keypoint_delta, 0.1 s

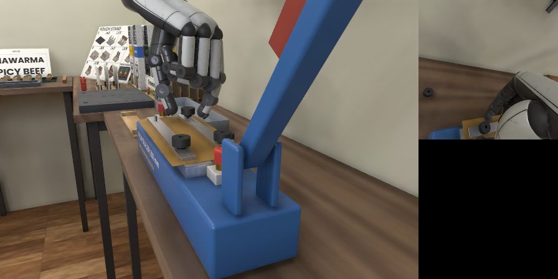R -37 104 507, -2 100 -1, 96 2 -29, 17, tips 22 39 177, 22 95 178, 9 61 105, -14 57 94, -30 56 85. Base. Camera 205, 0 31 95, 100 0 0

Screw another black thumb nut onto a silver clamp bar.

R499498498506501493501500514t500500500i500499500m500500500r500500500l500500500 B500500500
